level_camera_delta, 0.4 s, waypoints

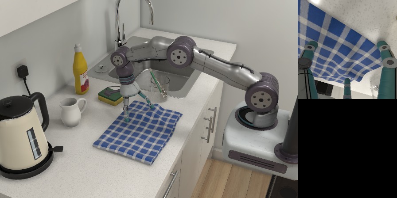R -45 756 1075, 20 98 -7, 40 -2 91, 119, tips 0 -68 123, 59 34 123, -59 34 123. Camera 781, 1 55 84, 100 -1 0

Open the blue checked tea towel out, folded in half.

R506500497500500500499i499500500m500499500
